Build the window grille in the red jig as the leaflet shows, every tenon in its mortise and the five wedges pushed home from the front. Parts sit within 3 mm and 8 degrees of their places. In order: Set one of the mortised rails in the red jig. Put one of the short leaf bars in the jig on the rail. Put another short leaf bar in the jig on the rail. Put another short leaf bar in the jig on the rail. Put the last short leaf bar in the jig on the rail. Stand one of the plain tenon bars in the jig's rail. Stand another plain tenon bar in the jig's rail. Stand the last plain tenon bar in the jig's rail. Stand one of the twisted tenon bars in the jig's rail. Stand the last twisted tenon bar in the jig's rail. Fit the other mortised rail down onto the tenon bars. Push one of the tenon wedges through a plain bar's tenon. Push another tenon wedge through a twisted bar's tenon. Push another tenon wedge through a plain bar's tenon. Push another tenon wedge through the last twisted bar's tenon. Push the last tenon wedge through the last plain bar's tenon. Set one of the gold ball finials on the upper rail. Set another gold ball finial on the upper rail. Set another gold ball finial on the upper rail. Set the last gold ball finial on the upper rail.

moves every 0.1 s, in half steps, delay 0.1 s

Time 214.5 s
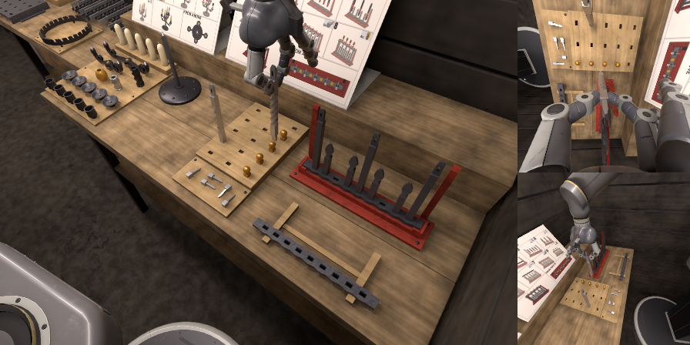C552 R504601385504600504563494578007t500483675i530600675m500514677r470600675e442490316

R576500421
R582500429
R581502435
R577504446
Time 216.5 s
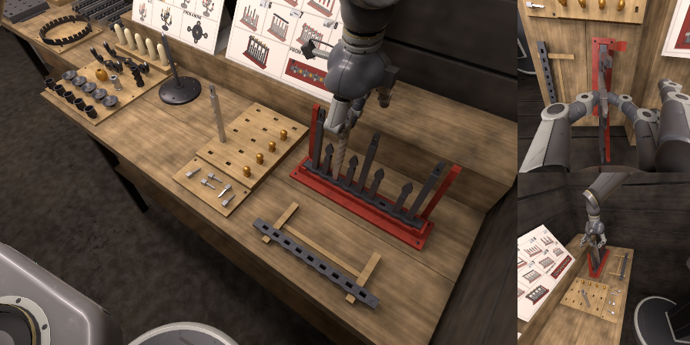C552 R538612366504600504563495577007t500483675i530600675m500514677r470600675e461498317

R502504506
R502506503
R501508502
R500510500
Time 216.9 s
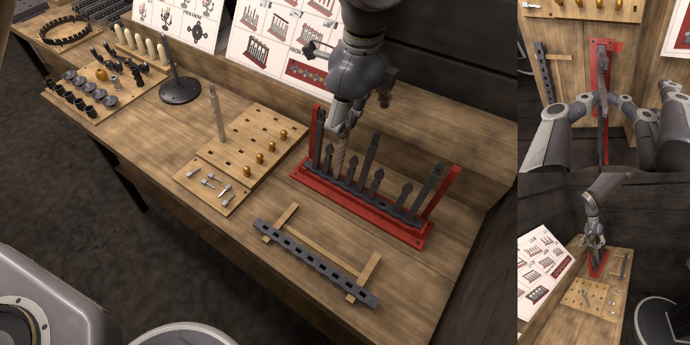C552 R539614367504600504563495577007t500483675i530600675m500514677r470600675e461500318

R499510498
R499510498
R499510498
R499508498502500499500
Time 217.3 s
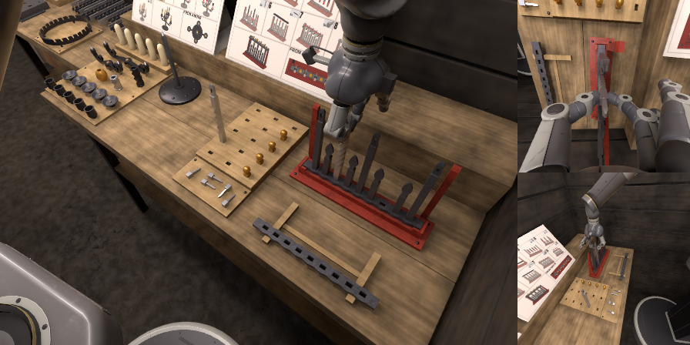C552 R539616367504600504563495577007t500483675i530600675m500514677r470600675e462501319

R500508497
R500506497
R499508498
R499510498
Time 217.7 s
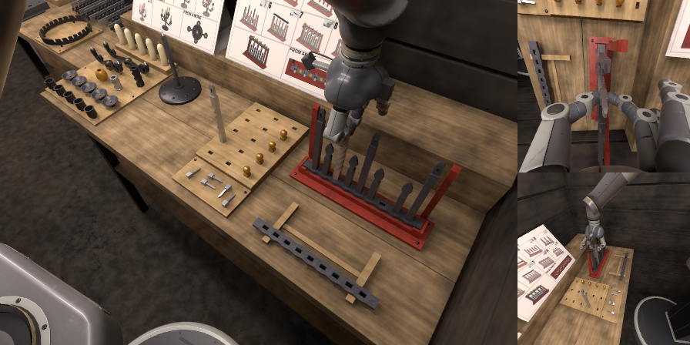C552 R539619367505600504563494577007t500483675i530600675m500514677r470600675e462501319

R499510498
R500498500
hold
R500498500
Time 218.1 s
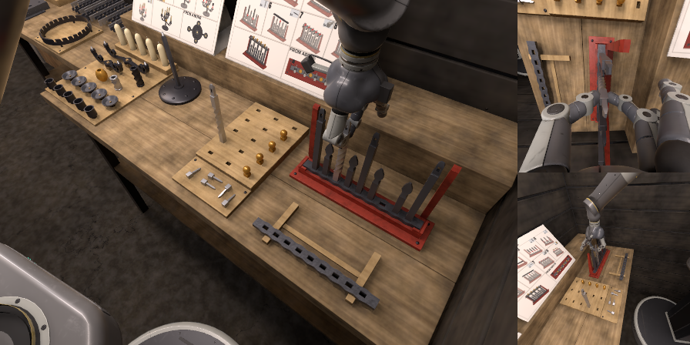C552 R539620367505600505563494577007t500483675i530600675m500514677r470600675e463501319

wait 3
Rt500519491m500470484
Rt500508497m500487495
R500496500t500499500m500501500
R500492500t500498500m500502500
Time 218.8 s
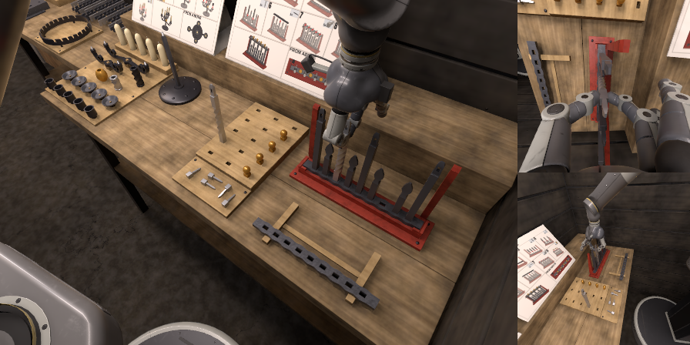C552 R539620367505600504563494577008t500483675i530600675m500514678r470600675e463501319

R500484500t500497500m500503500
R497472500t500496500m500503500
R498450501t500494500i500510494m500506500r500510494
R498432501i500517489r500514491
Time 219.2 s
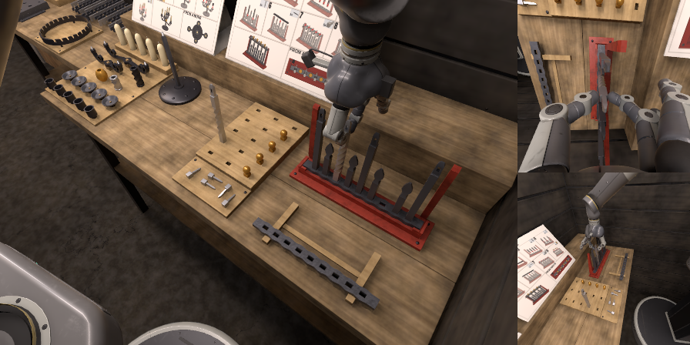C552 R539617367505600505564494577014t500480675i530600675m500517678r470600675e462500318

R486426508i500518488r500514491
R467434516i500515489r500513491
R442458532i500509492r500512490
R423482544i500506495r500509492
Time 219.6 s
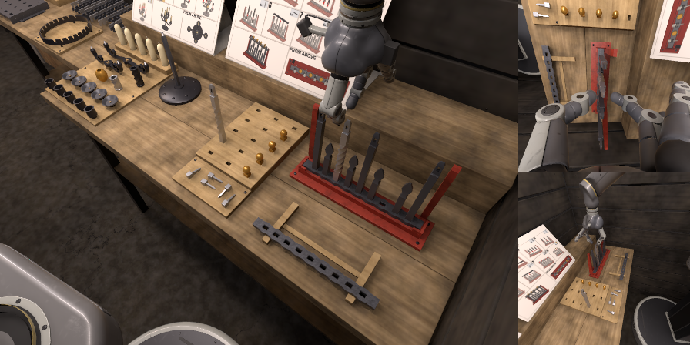C552 R535601369505600505563493577024t500475675i530618663m500522678r470615665e456494314

R412496550i500505496r500506495
R409502549i500503497
R409502549i500503497
R411504551500500503500
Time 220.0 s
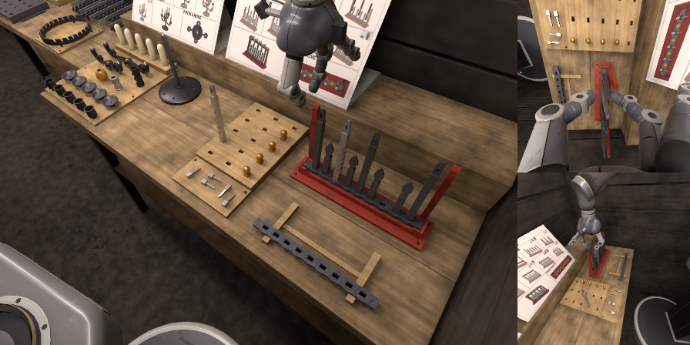C552 R516599379505600505563493577025t500475675i530623658m500523678r470625657e446490315

R411504551
R411504551
R411502551500498500500
R412502553
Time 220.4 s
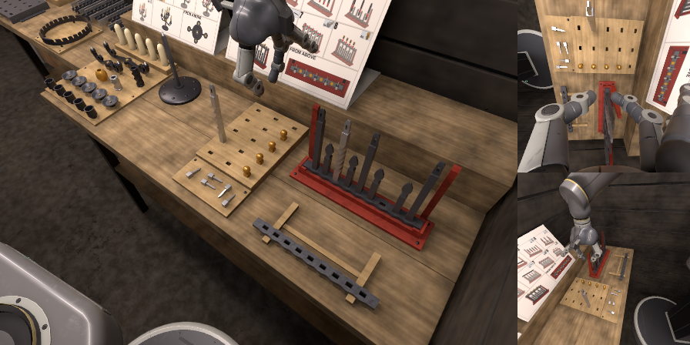C552 R497600390504600504564494577025t500475675i530624657m500523678r470625657e438489317

R412502553e460508520
R412504550
R419510545
R434518536
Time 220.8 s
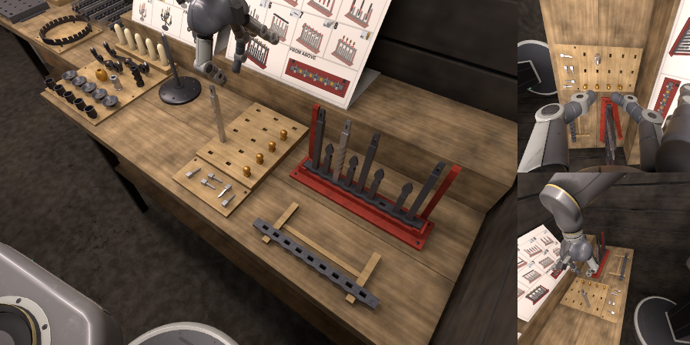C552 R477600401504600504563494577025t500475675i530624657m500523678r470624657e429490320

R460526520
R483530508
R496524498
R500514497
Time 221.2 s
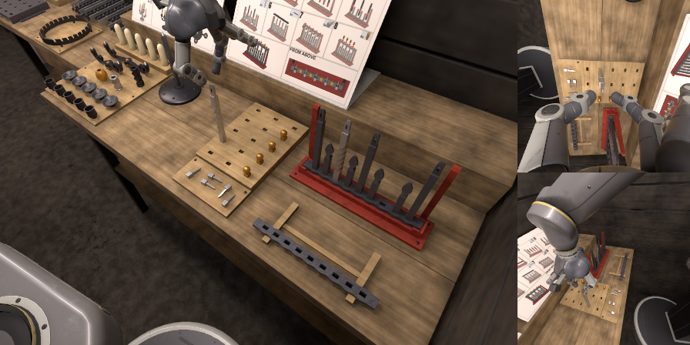C552 R467605406504600504563494577025t500475675i530624657m500523678r470624657e426493324

R502506499
hold
hold
hold
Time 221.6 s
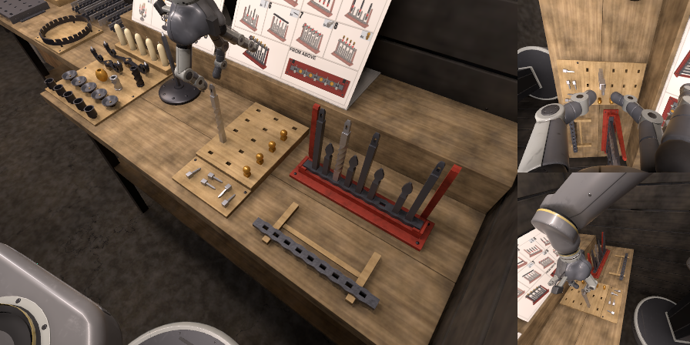C552 R467608406504600504563494577025t500475675i530624657m500523678r470624657e426493324

R502516499498498501500
R503536500
R503550500498498501500
R499554498
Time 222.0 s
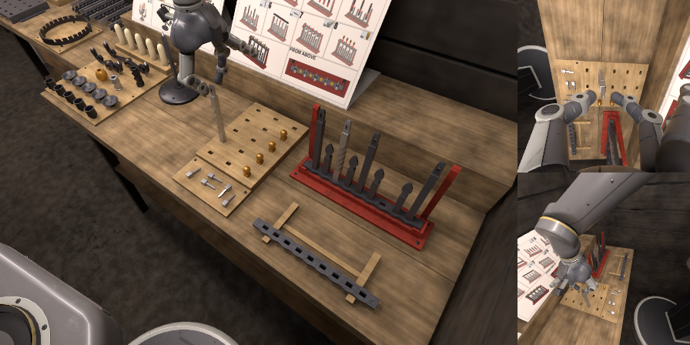C552 R467612406503600504562495578025t500475675i530624657m500523678r470624657e427495326

R499542498
R502528499t500503501m500496500
R500514500t500504501m500495500
R500508500m500495500
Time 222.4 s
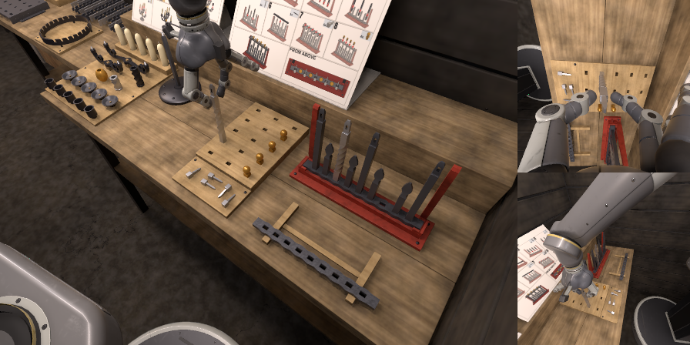C552 R467621406503600503562496578022t500476676i530624657m500521678r470624657e428498330

R500504500t500505500m500495500
R500502500t500506500m500495500
Rt500506500m500495500
Rt500506500m500498500
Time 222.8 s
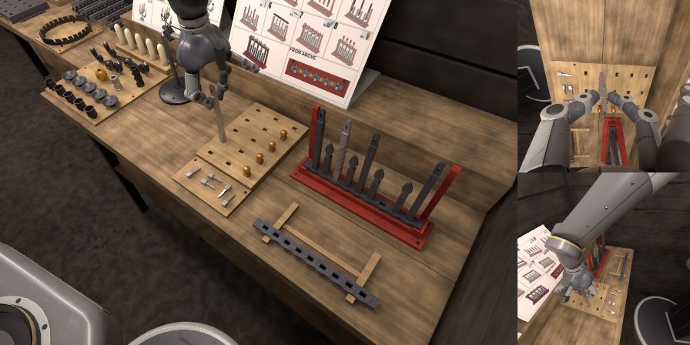C552 R467622406503600503562496578013t500480676i530624657m500516678r470624657e428499330

Rt500508496i500498502m500486494r500499501
R500502500t500516492i500493506m500473486r500495504
Rt500523487m500462478r500491507
Rt500522489i500492506m500464480r500492507
R500490500t500522489i500492506r500492506
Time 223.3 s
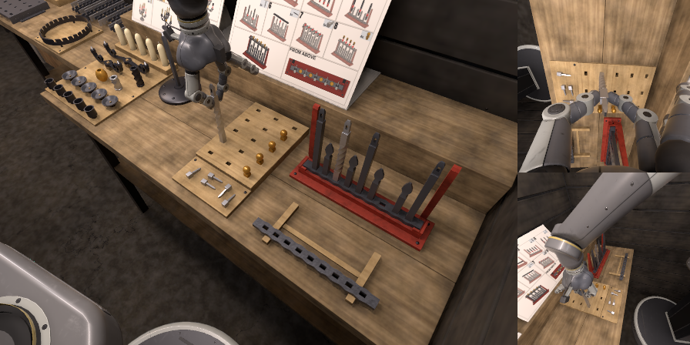C552 R467622406503600503562496578008t500484675i530620661m500514678r470620661e428499330

R500472500i500492506m500464480r500492506
R500452500i500492505r500492505
R500436500i500492505r500492505
R503426498i500492505r500492505
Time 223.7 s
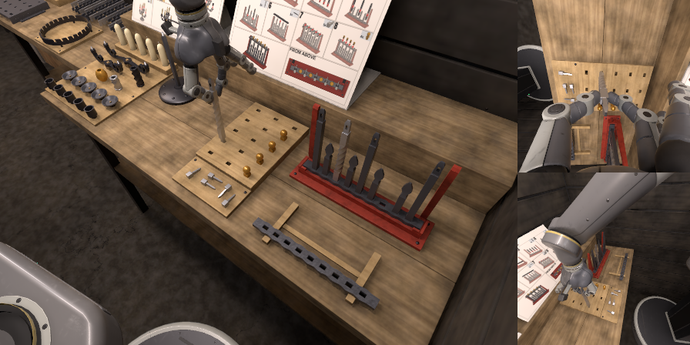C552 R467617406503600503562496578007t500484675i530611668m500514677r470610668e428497328

R508420491i500492505r500492505
R525434476i500492505
R548464458
R571488445
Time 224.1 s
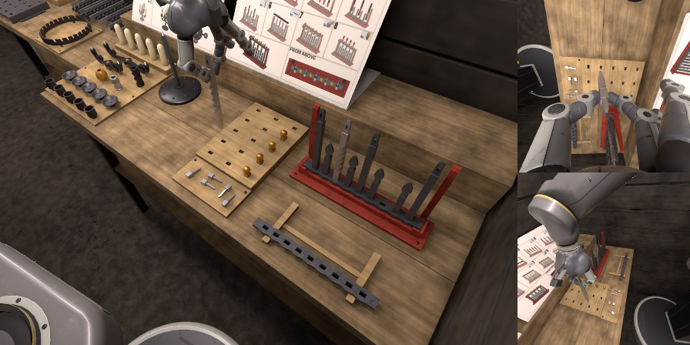C552 R470602404503600504562495578007t500484675i530601674m500514677r470601674e428491321

R585498440
R590498436i500501499
R590500433
R588498435e529496485
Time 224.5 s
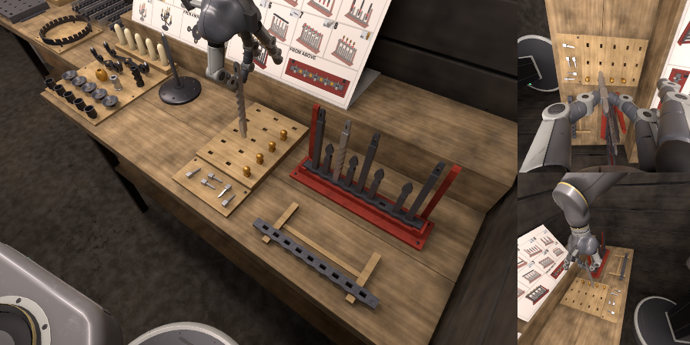C552 R487600391503600503562496578007t500484675i530598676m500514678r470600675e435488316

R587498436i500498500
R587498436
R587500433i500496501
R584500433
